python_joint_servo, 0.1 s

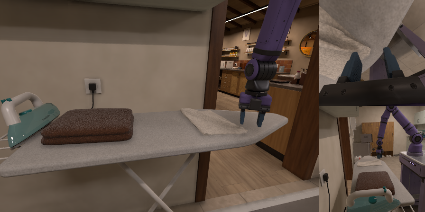R joints 12 35 2 132 -4 13 32, 661 -146 927, 0 0 -100, -61 -79 0, 46. Camera 200 315 1144, 94 -22 -28, -22 -97 1
arm.servo_j([0.203, 0.607, 0.032, 2.302, -0.076, 0.234, 0.551])
arm.gripper.move(0.046)

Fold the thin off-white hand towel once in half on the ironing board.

arm.servo_j([0.203, 0.601, 0.064, 2.250, -0.120, 0.295, 0.485])
